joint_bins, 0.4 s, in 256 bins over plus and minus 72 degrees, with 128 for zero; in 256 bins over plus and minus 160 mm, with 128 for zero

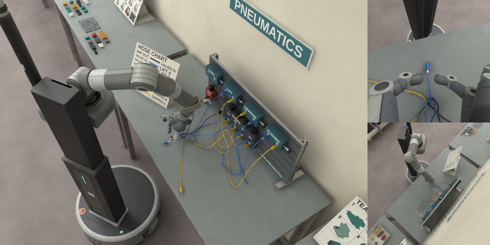R joints 91 61 34 106 158 -66 127, 229 -348 74, -22 39 -90, 79 61 7, 23, tips 0 -24 158, 30 125 157, 0 22 160, -30 125 157. Torso joints 951. Base. Camera -719 -960 1515, 57 31 -76, 46 -89 -2

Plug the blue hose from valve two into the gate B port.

128 128 127 129 127 131 129 38 128 128 128 128 128 128 128 128 128 128 128 128 128 128 128 128
